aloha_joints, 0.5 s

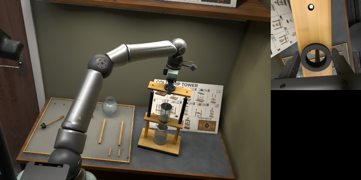R joints 8 51 -70 65 47 91 35, 504 -398 1176, 0 0 -100, -98 19 0, 59. Torso joints 586. Base. Camera -553 -210 1910, 81 -2 -59, 4 -100 8
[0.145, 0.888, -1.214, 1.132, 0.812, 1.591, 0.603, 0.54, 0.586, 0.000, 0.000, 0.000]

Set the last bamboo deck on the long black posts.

[0.151, 0.894, -1.211, 1.130, 0.817, 1.587, 0.610, 0.45, 0.586, 0.000, 0.000, 0.000]
